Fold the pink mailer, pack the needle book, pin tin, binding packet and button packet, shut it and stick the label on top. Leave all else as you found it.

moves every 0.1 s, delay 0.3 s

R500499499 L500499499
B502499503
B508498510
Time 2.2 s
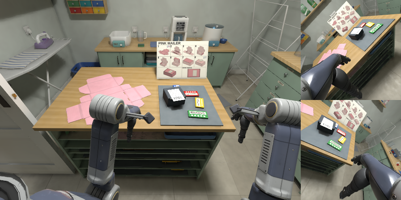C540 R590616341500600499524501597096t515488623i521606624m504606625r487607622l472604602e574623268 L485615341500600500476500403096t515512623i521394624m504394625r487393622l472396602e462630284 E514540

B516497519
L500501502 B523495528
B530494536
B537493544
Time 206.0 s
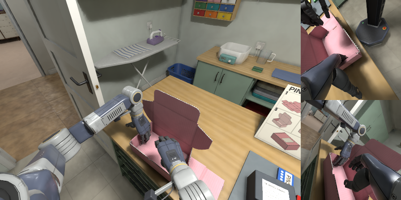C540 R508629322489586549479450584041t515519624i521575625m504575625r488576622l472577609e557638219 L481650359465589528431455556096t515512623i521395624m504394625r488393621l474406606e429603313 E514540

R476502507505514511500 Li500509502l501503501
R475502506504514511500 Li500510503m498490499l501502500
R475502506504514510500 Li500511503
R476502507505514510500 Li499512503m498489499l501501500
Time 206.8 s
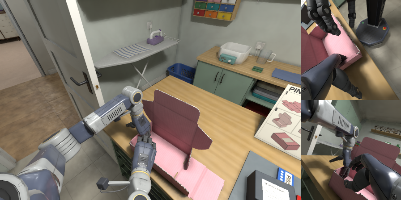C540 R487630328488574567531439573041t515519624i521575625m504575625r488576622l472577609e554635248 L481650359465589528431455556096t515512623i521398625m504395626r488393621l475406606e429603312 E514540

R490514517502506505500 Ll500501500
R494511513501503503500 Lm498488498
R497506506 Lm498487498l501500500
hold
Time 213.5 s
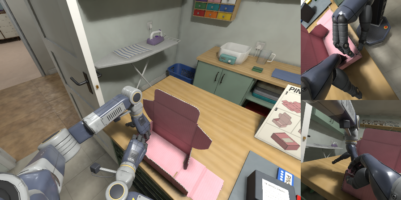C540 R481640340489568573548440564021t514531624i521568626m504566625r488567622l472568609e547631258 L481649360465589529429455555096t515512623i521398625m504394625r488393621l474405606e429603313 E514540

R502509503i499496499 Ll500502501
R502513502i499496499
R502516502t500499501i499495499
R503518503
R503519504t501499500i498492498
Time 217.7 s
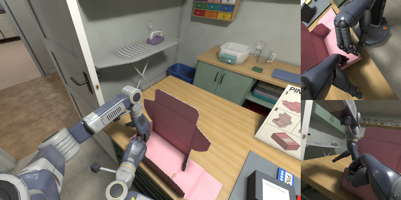C540 R481642340489569571548441565002t518538623i521553624m504556623r488555622l472557609e546631258 L481649360465589529430455555096t515512623i521401626m504393626r488393621l472397603e429603313 E514540

R503504503 L499504500i500509502
R503505502 L500500500
R503506501t497513495i499489495 L501497499
R503506500t496511496 L502495498i501507501m500489497
L503495498m500495498
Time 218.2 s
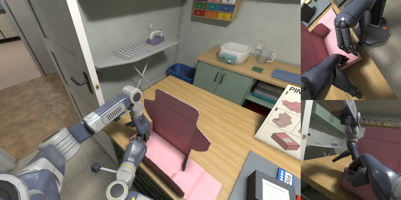C540 R481642340489569571548441565001t519540622i521555624m504556623r488555622l473557609e547631258 L481649360464589528430454555096t515512623i521402626m504387624r488393621l472397603e429602312 E514540

Rt495508497i498485493m500498500r500498500l500499500 L504495498i500503501m500508502
L503496498i500503501m500513503
L501498499i499503501m500513503
Rt495507498i501484493l500499500 Li499500500
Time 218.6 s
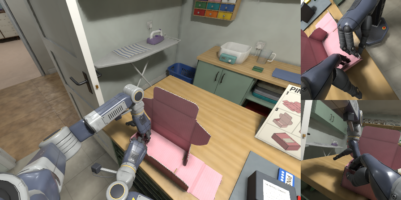C540 R481643340489569572548441565000t519542621i520555624m504555623r488554622l473556609e547631257 L482647359463588529431453555096t515512623i521406627m504383623r488393621l472397603e430601313 E514540

Li499499499
Li500498499
Li500498499
Li500499500
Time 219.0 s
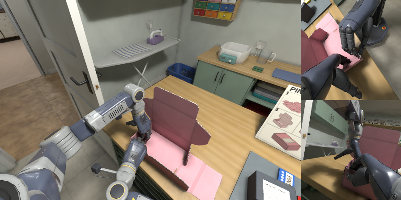C540 R481643339489569572548441565000t519542622i522555624m504554623r488553622l473555609e547631257 L482646359462588529431453555096t515512623i521404627m504393625r488393621l472397603e430601313 E514540

L500499498i500501501
hold
Li500501500
Rt494507498i498483493 Li500500499
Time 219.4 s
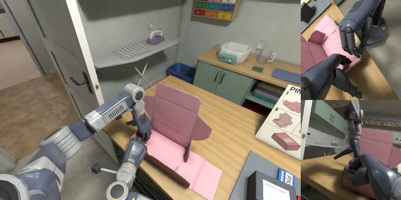C540 R481643339489569572548441565000t519541622i522555624m504554623r488553622l473555609e547631257 L482646359462588529431453555096t515512623i521401626m504393625r488393621l472397603e430601313 E514540

Li500498499
Li501494498
L500501500500500500500i501492497
Rt494510496i494485492m500499499l501498499 L500501500499499499500i501490497
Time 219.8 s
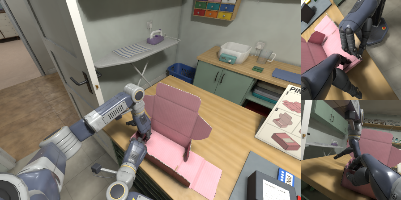C540 R481643340489569572548441564000t519540623i525554625m504554623r488553622l472555609e546631257 L482646359462588529431453555096t515512623i520404627m504393625r488393621l472397603e430601313 E514540

L501502501498499497500t500497501i500495499m500501500r500507500l500504502
Ri496483491m500499500l502498499 L501503502497498495500t500493502i500499500m500503500
L501504502497497495500t500492502i500503501
L502504501497498495500t500493502i500505502m500503501r500503500l499500500
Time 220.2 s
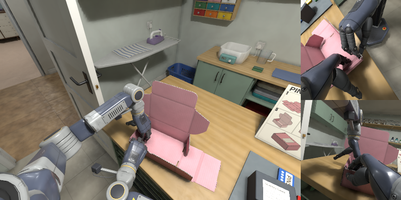C540 R481643340489569571548441565000t517541623i518554624m504554623r488553622l472555609e547631257 L482647359464589527430455555096t515512623i521397625m504393625r488395621l472398603e430602313 E514540

Ri495487494l501500500 L503504501496498494500t500495501i500505501m500504500r500503500l499500500
L504504501496499494500
Ri494485492 L505504501496500494500t500498501i500502500l500499500
L505504500496500495500t500498500i500503500m500502500r499502500l500499500
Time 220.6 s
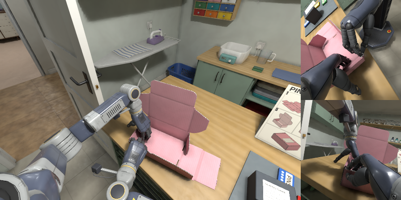C540 R481643339489569571548441565000t519539623i526553624m504554623r488553622l474555609e547632257 L483649360471594520424465555089t515503625i521401626m504397626r488402621l472404606e430603312 E514540

L504503500497500496500
L503502499498500496500t500498500
L502501499t500497500i500503500m500502500r500502500l500501500
L501500499499500499500t500496500i500504500m500503500
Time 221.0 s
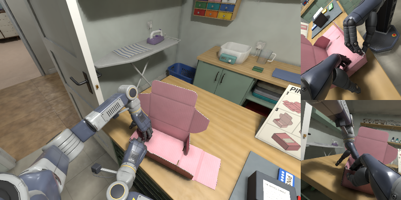C540 R481643339489569571548441565000t516541622i517553624m504554623r488553622l473556609e547631257 L485651360480597514421475557083t515500626i521404626m504400625r487404621l473405607e432604312 E514540

Lt500494500i500504500
Lt500494500i500505500m500503500r500502501l499499500
Lt500493500i500506500m500504500r500503501l499499500
Lt500493500i500507501m500504500r500503500l499500500
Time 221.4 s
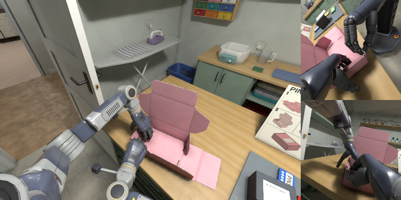C540 R481643339489569571548441565000t516541622i517553624m504554623r488553622l473556609e547631257 L486651360482597513421478557077t515496626i521406626m504403625r487406621l473408608e432604312 E514540

Lt500492499i500508500m500505500r500504500l500502501
Lt500492499i500509500m500505500r500504500l500503501
Rt498509497i502484492l500499500 Lt501492499i500510500m500505500r500504500l500503501
Lt501492498i500511499m500508499r500508500l500508501
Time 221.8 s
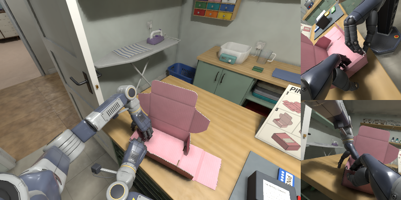C540 R481643339489569571548441565000t516541622i517553624m504554623r488553622l473556609e547631257 L486651360482597513421477557064t515487626i521409626m504407625r487409622l473408608e432604312 E514540

Lt500498499m500507500r500510500l500509500
Lt499509499i500503499m500504500r500503500l499500499
Li500501500l500498499
Rl499498499 Lt499509500r500497500l500497500
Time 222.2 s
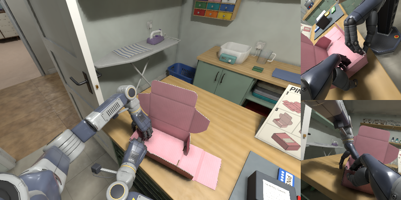C540 R481643339489569571548441565000t516540623i518553624m504554623r488553622l473556609e547631257 L486651360482597513421478557047t516478624i521416625m504416625r487418622l473417610e432604312 E514540

hold
Li500503500m500501500
hold
R503503499500502500500t500519492i501479489m500496498 L500500500500499500500i500504500
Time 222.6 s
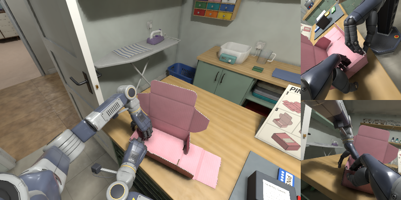C540 R481643340489569571548441565000t516540623i518553624m504554623r488553622l472556609e547631257 L486651360482597513421478557059t515489624i521415625m504416625r487417622l473415609e432604312 E514540

R503503499500503500500t500522490i501477487 L499501500499497498500
R503504500500504500500t500523490i500476487m501494497r500498500 L497501500498496497500t501496500i500503500r500505500l500505500
R502504500500505500500 L497501501498496497500t501491500i500504500m500502500
R503504500500506500500r500494497 L498502501498496497500r500504500
R503504501500506500500m500495498 L498502501498497496500t500493500i500505500m500503500r500501500l500502500
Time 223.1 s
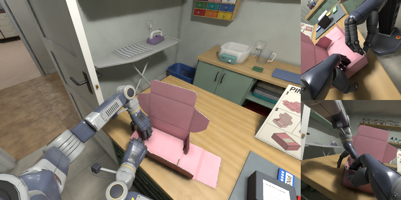C540 R481643340490569572549441564000t517541622i521553624m504554623r488553622l473557609e546631258 L485652360484598511418481554058t515489624i521416625m504416625r487418622l473416609e431605311 E514540

Rr500495498l500496499 L498502500497498496500t500496500i500506500m500504500l500502500
L499503500497499496500t500497500m500504500l500503500
R504504500499503499500 L501502499497500496500t500497500i500506500m500505500
Rr501497498 L503502498497500495500t500497500
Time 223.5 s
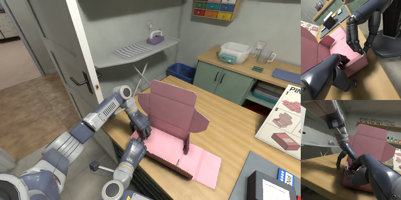C540 R481643340493569572553441561000t517540623i521552624m504553623r487552622l473558609e543630259 L485652360490599506415489552047t515480624i521418625m504418625r487419622l473421609e431606310 E514540

L504502497498500495500t500495499i500507499m500505499r500502500l499502500
L506501496498500496500t500493498i500508499m500506499l499503500
Rt498523490i498476486r501495498 L505500496498500498500t500493498i500508499m500506499r500502500l500504500
L503500497499500499500t500493499i499507500m500505500r500502500
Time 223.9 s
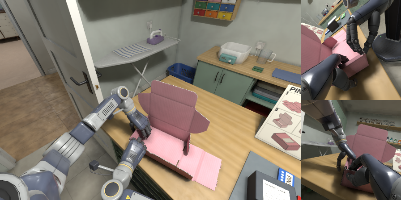C540 R481643340494569572553441561000t517540623i521552624m504553623r487552622l473557609e543630259 L486653360497600502414497552040t516476624i521422625m504421625r487420622l473423609e432607310 E514540

Lt500493499i499507499m500505500r500502499l500503500
Lt500493499i500507499m500504500r500502499l500503500
R504505499500502500500 Lt501493498i500508498m500505499r500502500l500504500
Lt501492498i500508499m500505499r500502500
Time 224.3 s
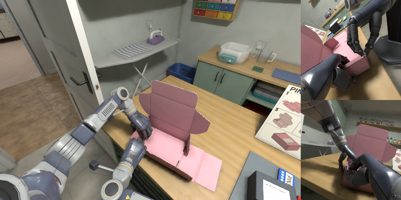C540 R481643340494569572553441561000t517540623i521552624m504553623r487552622l473557609e543630260 L488653359500600500414500552025t516468622i520428625m504427625r487423621l473427609e432607309 E514540

Lt501491498i500508499m500506499l500503500
Lt501490497i500508499r500502500
Lt501489497i500509498m501505499r500502500l500502500
Lt502487496i500509498m501505499r500502500l500503500
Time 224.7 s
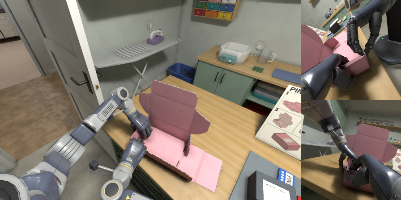C540 R481643340494569572553441561000t517540623i521552624m504553623r487552622l473557609e543630259 L487653359499600500414499552018t515465622i521432625m504431625r487425621l473431609e432607309 E514540

L501499499t502486496i500509498m500506499r500502500
R503504500 Lt502486495i499510498r500503500
Lt502485494i499511497m500506498l500502500
Lt503484494i499512497m501507498r500503500l500503500
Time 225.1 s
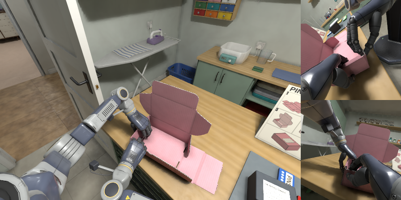C540 R481643340495569572553441561000t517540623i521552624m504553623r487552622l473556609e543630259 L487653359499600500414499552014t515462622i521434625m504433625r487427621l473434609e432607309 E514540

Rr501497498l501498500 Lt503483493m501507498r500503500
Lt503486495i500509497
Lt502490497i500507498m500504499r500502500
Lt502493498i500505499m500503500
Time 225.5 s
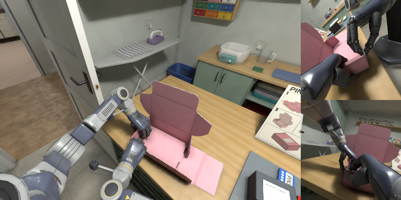C540 R481643340495569572553441561000t517540623i520552624m504553623r488552622l473556609e543630259 L487653359499600500414499552010t515461622i520437625m504436624r487431621l473436609e432607310 E514540

Lt502494498i500504499m500502499r500501500
Lt502495498i500503499m500502499
hold
R503504501 Lt502494499i500504499
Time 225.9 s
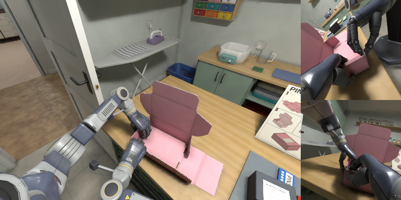C540 R481643340495569572553441561000t517540623i520552624m504553623r488552621l473556609e543630260 L487653359499600500414499552011t515462622i521437625m504436625r487433621l472436609e432607310 E514540

R505504502 Lt502495499
R506504503
R506505504
R507505505 Li500503499
R507504505
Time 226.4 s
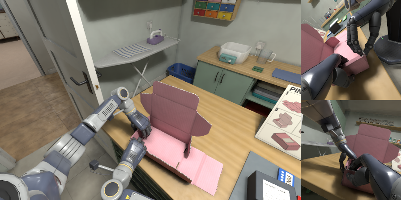C540 R482643341495569572553441561000t517540623i520552624m504553623r488552621l473556609e543630260 L488653359499600500414499552012t515463623i521437625m504435625r487433621l472436609e432607310 E514540

R507505505
R508505505
R507505504t497523490r500499500
hold
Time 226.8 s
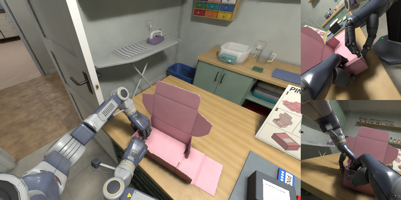C540 R482643342494569572553441561000t517540623i520553624m504553623r488551621l473555609e544630260 L488653359500600500415499552012t515463623i521437625m504435625r487433621l472436609e432607310 E514540

hold
R504504501 L501500499t502497499i500502500m500502500
R502503500 L502500497t501499500i500501500m500501500l500501500
R501502499 L501500496502501503500t500501500i500499500m500499500r500499500l500499500
R500501499 L501500495503502505500t500499500l500499500
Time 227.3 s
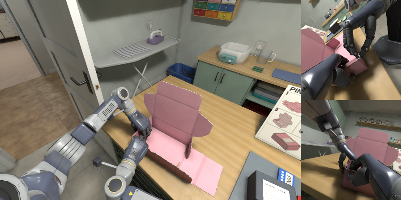C540 R483643343494569572553441561000t517540623i520553624m504552623r488551621l473555609e544630260 L488653359500600500415500552011t515462623i521437625m504435625r487433621l472436610e433607310 E514540

L501501493503503506500t500500499i500498500m500498500r500498500l500498500e497498501
L503502493503504505500t500501500i500498500m500497500r500497500l500497500
R501501499 L506505496503502503500t501509500i500492500m500492500r500492500l500490500
L508509499501501501500t501520501i500482500m500487500r500487500l500485500
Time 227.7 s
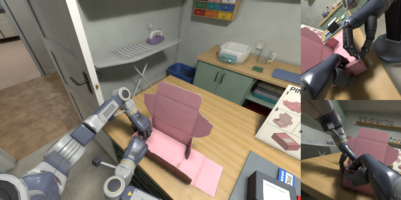C540 R483643342495570572554441561000t517541623i520553624m504553623r488551621l473555609e543630260 L488653357495600503416494554016t514465623i521435625m504434625r487432621l472435610e431607309 E514540

L507507500t501522500i500481499m500487500l500486500
Li500479500m500488501r500495500
Lt500504500i500482500m500491501r500499500
Li500485500m500492501
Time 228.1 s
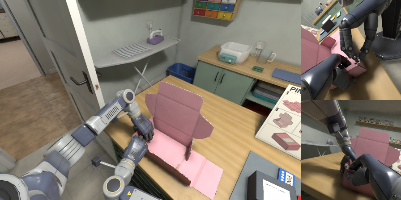C540 R483643343495570572554441560000t517541623i520553624m504553623r488551621l473555609e543630260 L490655357491599506418489556043t515483624i521427624m504424624r487420621l472420610e433607310 E514540

Li500487500m499492501
Lt500498500
L501506498
L501507498i500490501m500494502
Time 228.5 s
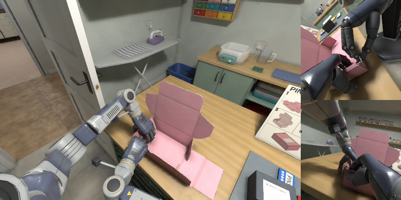C540 R483643343495570572554441560000t517541623i520553624m504553623r488551621l473555609e543630260 L490655357492600506418490556054t515488624i521418624m504419624r487419621l472418610e433607310 E514540

L501508498m500495502
Li500491501
L502509498i500491501
Lr500502501
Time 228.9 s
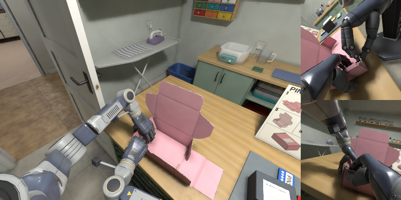C540 R483643343495570572554441560000t517541623i520553624m504553623r488551621l473555609e543630261 L490655357493600506418491556055t515487624i521416625m504418625r487418621l472418610e433607310 E514540

Li500491501
hold
Lm500496501
Li501491500m500497501r500502499
hold
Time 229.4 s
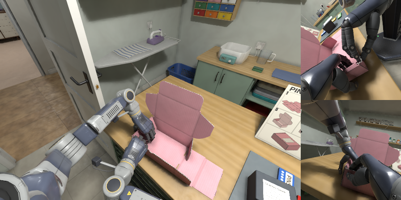C540 R483643343495570572554441560000t517541623i520553624m504553623r488551621l473555609e543630261 L491655357493600505418491556054t515487624i521418626m504417626r487419622l472418610e433607311 E514540

R502501501 Lm500498501
R503501503 L500509498
R504501504t497523489m500496497r500499500l499500500
R505501505 Li500490499
R506501506 Lm500499500r501501500
R501500500500500500500t497522490i499478487m500497498r500498499l500498500
Li501491500m500499501
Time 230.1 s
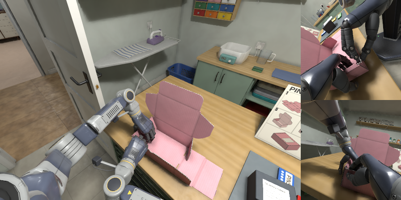C540 R483643344495570572554441561000t517540623i520553624m504552623r488551622l473555609e544630261 L490655358493600505418491556054t515487624i521418626m504417626r487419622l472418610e433607311 E514540

R501501500i499475485 L500508499
Li501492500m500500501r500501500
hold
Lr499501500
